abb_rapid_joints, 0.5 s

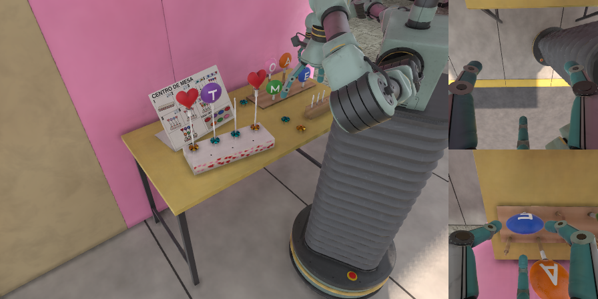R joints 83 67 -111 62 123 -76 -17, 458 -600 175, 0 0 -100, 85 53 0, 82, tips 0 -49 147, 42 25 146, -42 24 146. L joints 151 73 -104 134 -101 141 -79, 240 335 545, 0 1 -100, 0 -100 -1, 142, tips 0 82 147, 71 -41 147, -71 -41 147. Torso joints 494. Base. Camera 119 1089 988, 36 -66 -66, -89 -45 -4
T_ROB_R: MoveAbsJ [83.1,66.8,-111.1,62.1,122.5,-76.1,-17.0], vmax, fine, tool0;
T_ROB_R: g_MoveTo 81.6;
T_ROB_R: Set_thumb [0.0,-48.9,146.5];
T_ROB_R: Set_index [41.9,24.7,146.2];
T_ROB_R: Set_middle [-42.4,24.3,146.4];
T_ROB_L: MoveAbsJ [150.7,73.3,-104.2,133.5,-101.0,141.2,-79.0], vmax, fine, tool0;
T_ROB_L: g_MoveTo 142.1;
T_ROB_L: Set_thumb [0.0,82.0,146.6];
T_ROB_L: Set_index [71.1,-41.0,146.5];
T_ROB_L: Set_middle [-71.1,-41.0,146.5];
Set_torso [494.1];
Set_base [0.0,0.0,0.0];

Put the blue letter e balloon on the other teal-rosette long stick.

T_ROB_R: MoveAbsJ [78.0,65.0,-110.7,60.9,121.3,-70.7,-18.3], vmax, fine, tool0;
T_ROB_R: g_MoveTo 82.0;
T_ROB_R: Set_index [41.7,24.4,146.2];
T_ROB_R: Set_middle [-42.7,24.5,146.4];
Set_base [0.0,0.1,0.0];
